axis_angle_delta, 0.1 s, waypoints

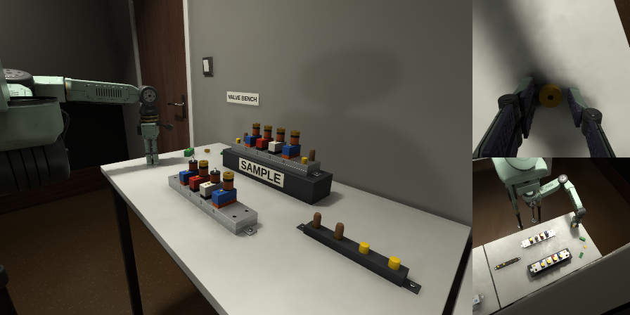R 586 335 871, 0 0 -100, 50 86 0, 40. Base. Camera 249 -551 1175, 63 71 -32, 75 -66 1

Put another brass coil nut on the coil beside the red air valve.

position: 0.0 0.0 -0.3; rotation: -0.01 0.41 -0.91 0.8
base: 0.0 0.0 0.0
